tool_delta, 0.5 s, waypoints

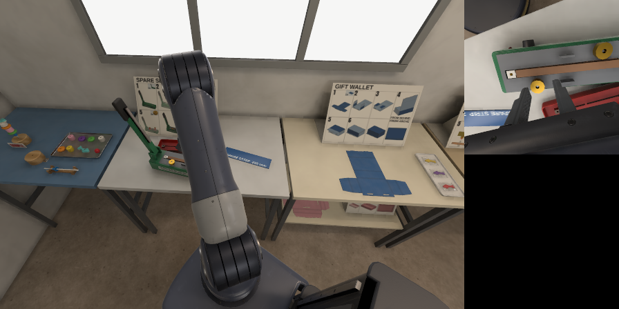R -158 696 578, 0 100 0, -100 0 9, 38. Base. Camera 1551, 0 77 64, 100 0 0

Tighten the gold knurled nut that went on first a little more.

R497490502501500476500 B500500500
